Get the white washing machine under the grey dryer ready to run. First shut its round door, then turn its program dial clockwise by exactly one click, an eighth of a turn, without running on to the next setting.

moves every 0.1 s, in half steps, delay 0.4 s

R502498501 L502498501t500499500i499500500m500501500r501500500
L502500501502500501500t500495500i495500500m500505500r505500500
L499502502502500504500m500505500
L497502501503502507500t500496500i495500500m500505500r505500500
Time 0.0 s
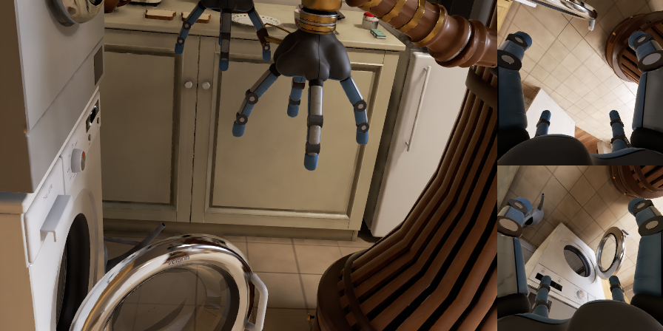C527 R491589583500600500505500400196t500390679i609500679m500609679r391500679e588546610 L531591468500600500494500600195t500610679i610500679m500390679r390500679e627552492

L497502501505502508500t500497500i495500500m500505500r505500500
L497504501506502509500t500497500i495500500m500505500r505500500
L497506501506502509500t500497500i496500500m500504500r504500500
L497508501508502510500t500497500i496500500m500504500r504500500
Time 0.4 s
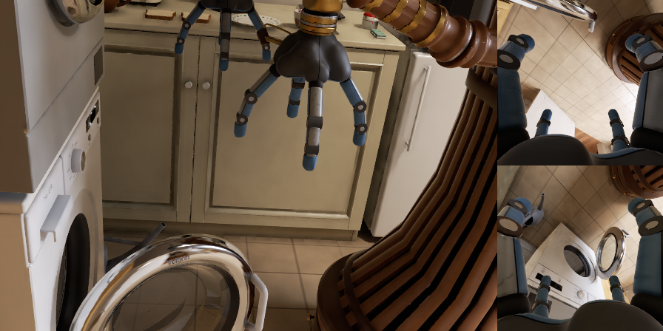C527 R491589583500600500505500400196t500390679i609500679m500609679r391500679e588546610 L530591468498600502494498600190t500605679i605500679m500395679r395500679e628552492

L496508500510502511500t500497500i496500500m500504500r504500500
L496508500509504513500t500497500i496500500m500504500r504500500
L494510501509504513500t500497500i496500500m500504500r504500500
L494510501510504514500t500496500i496500500m500504500r504500500
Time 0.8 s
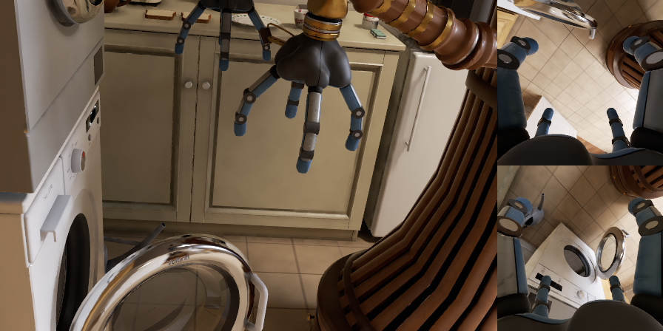C527 R491589583500600500505500400196t500390679i609500679m500609679r391500679e588546610 L529592468493600506496493600181t500601679i599500679m500401679r401500679e630552492

L494510501510504514500t500496500i496500500m500504500r504500500
L493510500510502514500t500496500i496500500m500504500r504500500
L493510500511502516500t500497500i496500500m500504500r504500500
L493510500511504516500t500497500i496500500m500504500r504500500
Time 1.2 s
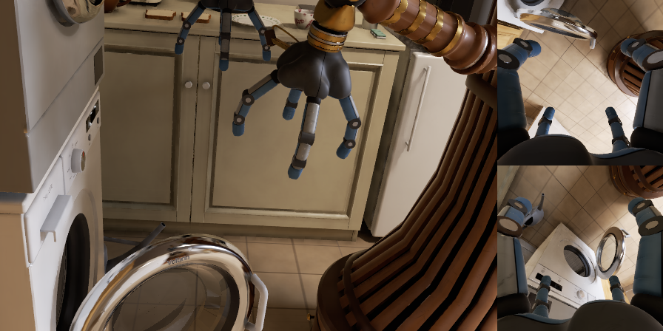C527 R491589583500600500505500400196t500390679i609500679m500609679r391500679e588546610 L527595468484598514500486599172t500597679i594500679m500406679r406500679e633552493

L493510500511504516500t500497500i496500500m500504500r504500500
L493512500512504515500t500496500i495500500m500505500r505500500
L493512500512504515500t500496500i495500500m500505500r505500500
L493512500511504516500t500496500i495500500m500505500r505500500
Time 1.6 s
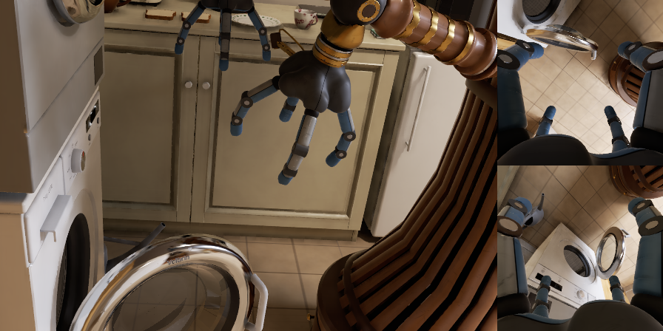C527 R491589583500600500505500400196t500390679i609500679m500609679r391500679e588546610 L525597468474594522504478598162t500592679i590500679m500410679r410500679e636552493

L493512500511504516500t500497500i495500500m500505500r505500500
L493512500511502516500t500497500i495500500m500505500r505500500
L493512500512502515500t500496500i495500500m500505500r505500500
L492512502512504515500t500496500i495500500m500505500r505500500
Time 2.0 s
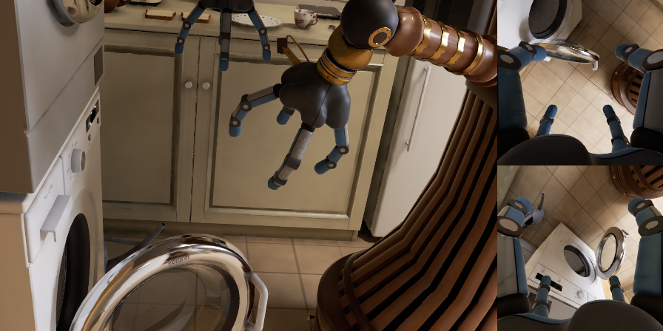C527 R491589583500600500505500400196t500390679i609500679m500609679r391500679e588546610 L522600469465588531510471595152t500588679i584500679m500416679r416500679e639552494

L492512502511504516500t500496500i495500500m500505500r505500500
L494512501511504516500t500496500i495500500m500505500r505500500
L494510501510504514500t500496500i495500500m500505500r505500500
L493510500510504514500t500496500i495500500m500505500r505500500
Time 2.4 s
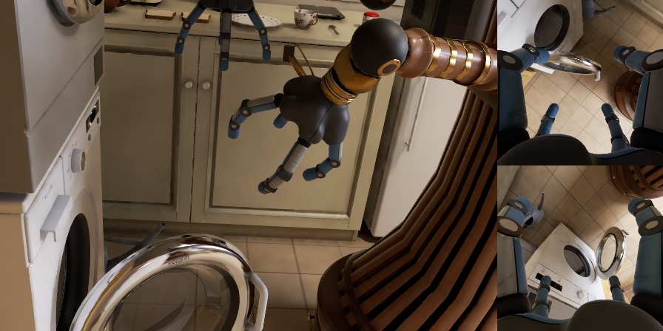C527 R491589583500600500505500400196t500390679i609500679m500609679r391500679e588546610 L520603469457581540516464592143t500583679i579500679m500421679r421500679e640552494

L493510500510502514500t500496500i495500500m500505500r505500500
L494510501509502513500t500496500i495500500m500505500r505500500
L494508501509502513500t500495500i495500500m500505500r505500500
L494506501508502510500t500495500i495500500m500505500r505500500
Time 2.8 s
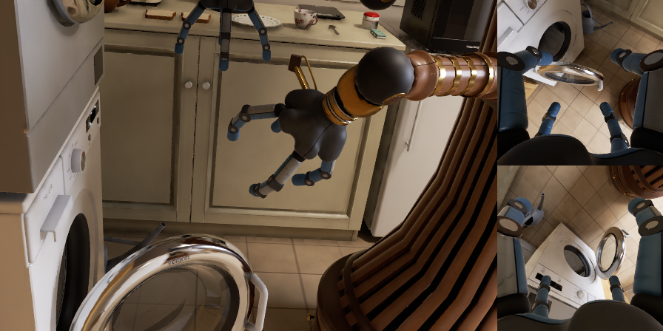C527 R491589583500600500505500400196t500390679i609500679m500609679r391500679e588546610 L517605469450572548524458588132t500579679i573500679m500427679r427500679e640552494

L494506501508502510500t500495500i495500500m500505500r505500500
L494506501506502509500t500495500i495500500m500505500r505500500
L497506501506502509500t500495500i495500500m500505500r505500500
L497504501505502508500t500495500i495500500m500505500r505500500
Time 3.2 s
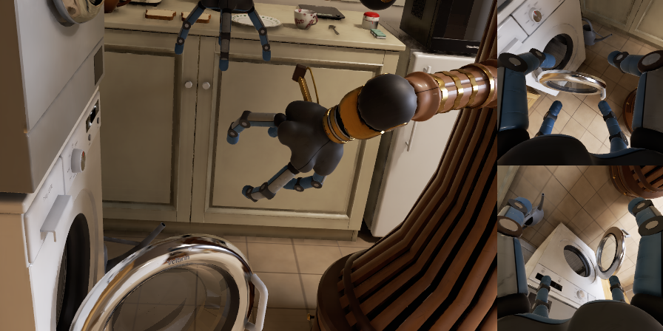C527 R491589583500600500505500400196t500390679i609500679m500609679r391500679e588546610 L516607469444563554529455584121t500573679i568500679m500432679r432500679e639552494

L499504502503502507500t500495500i495500500m500505500r505500500
L499502502502500504500t500495500i495500500m500505500r505500500
L501500503502500501500t500495500i495500500m500505500r505500500
Lt500495500i495500500m500505500r505500500
